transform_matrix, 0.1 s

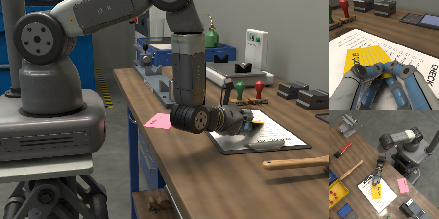R 498 28 40, 83 50 -26, 21 -70 -68, 1, tips 0 -7 123, 8 0 124, 0 8 123, -8 0 123. Camera 84 -834 357, 21 93 -29, 97 -22 -1
matrix: 0.526 0.206 0.825 0.498 -0.508 -0.702 0.499 0.028 0.682 -0.681 -0.265 0.040; gripper: 0.001; thumb: 0.000 -0.007 0.123; index: 0.008 0.000 0.124; middle: 0.000 0.008 0.123; ring: -0.008 0.000 0.123

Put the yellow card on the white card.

matrix: 0.588 0.143 0.796 0.498 -0.474 -0.737 0.483 0.028 0.655 -0.661 -0.366 0.043; gripper: 0.008; thumb: 0.000 -0.011 0.123; index: 0.012 0.000 0.124; middle: 0.000 0.012 0.123; ring: -0.012 0.000 0.123
